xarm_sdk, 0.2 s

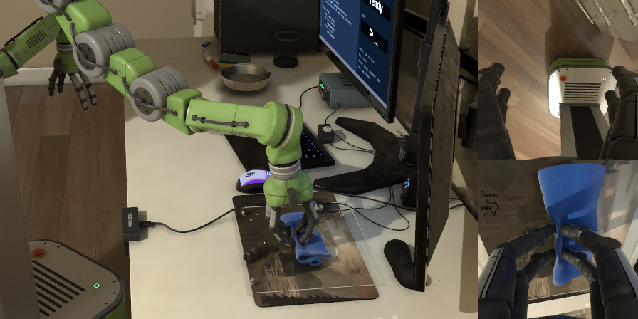R 85 -812 775, 12 -12 -99, 68 -71 17, 6, tips 18 -11 147, 18 10 147, -18 11 147, -18 -10 147. L 369 161 695, 0 0 -100, 0 -100 0, 126, tips 18 74 147, 18 -74 147, -18 -74 147, -18 74 147. Camera -916 -1382 1605, 71 50 -50, 59 -81 2
right.set_servo_cartesian([85.2, -812.0, 775.5, 170.1, 0.0, 43.7])
right.set_gripper_position(38)
right.move_thumb(18.4, -11.5, 146.9)
right.move_index(18.4, 10.2, 146.6)
right.move_middle(-18.4, 11.1, 147.1)
right.move_ring(-18.4, -10.1, 146.9)
left.set_servo_cartesian([369.0, 161.3, 695.1, -179.9, 0.1, 0.0])
left.set_gripper_position(850)
left.move_thumb(18.4, 74.0, 146.6)
left.move_index(18.4, -74.1, 146.5)
left.move_middle(-18.4, -74.1, 146.5)
left.move_ring(-18.4, 74.1, 146.5)

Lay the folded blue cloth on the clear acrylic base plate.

right.set_servo_cartesian([85.1, -811.8, 780.4, 170.2, 0.0, 43.7])
right.set_gripper_position(266)
right.move_thumb(18.4, -28.4, 145.9)
right.move_index(18.4, 29.2, 145.6)
right.move_middle(-18.4, 29.1, 146.1)
right.move_ring(-18.4, -29.1, 145.9)
left.set_servo_cartesian([369.0, 161.2, 695.1, -180.0, 0.1, 0.0])
